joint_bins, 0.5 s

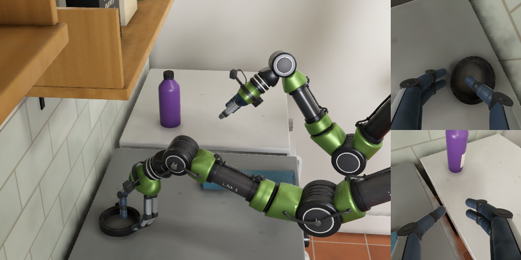R joints 16 23 123 29 -100 100, 629 -357 122, 56 -38 -74, -45 -89 11, 36, tips 0 -27 145, 12 26 147, -12 26 147. L joints -11 49 61 4 -57 150, 844 98 40, 33 19 -93, 81 -56 17, 34, tips 0 26 146, 12 -25 147, -12 -25 147. Torso joints 475. Camera 546 1277 970, 10 -87 -49, -99 -11 -1

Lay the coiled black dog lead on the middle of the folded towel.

128 128 128 128 128 128 73 128 128 128 128 128 128 128 128 128 129 125 126 131 133 125 68 128 128 128 128 128 128 128 128 128 128
